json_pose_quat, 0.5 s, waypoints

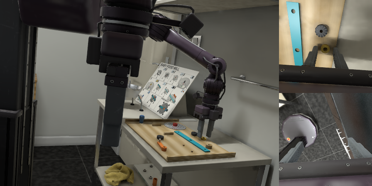R 212 -403 250, 0 0 -100, 0 -100 0, 110. L 573 261 31, 0 0 -100, 92 39 0, 37. Base. Camera 222 -759 360, 6 98 -18, 99 -3 13
{"right": {"position": [0.212, -0.403, 0.250], "rotation": [0.001, -1.000, 0.000, 0.001], "gripper": 0.110}, "left": {"position": [0.573, 0.261, 0.031], "rotation": [0.000, 0.551, 0.835, 0.001], "gripper": 0.037}, "base": [0.000, 0.000, 0.000]}

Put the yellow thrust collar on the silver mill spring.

{"left": {"position": [0.573, 0.260, 0.021], "gripper": 0.018}}
